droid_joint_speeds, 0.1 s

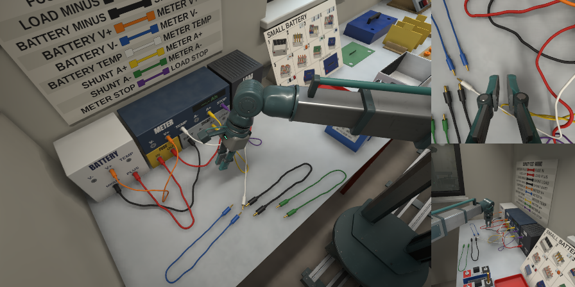R joints 50 92 113 113 15 -76 -41, 576 -536 117, 37 -5 -93, -18 -98 -2, 11. Torso joints 680. Base. Camera 789 -233 700, -33 -51 -80, -79 61 -6

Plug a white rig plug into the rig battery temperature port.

[-0.02, -0.10, -0.015, -0.015, 0.23, -0.25, -1.11, 0.89, 0.000, 0.000, 0.000, 0.00]
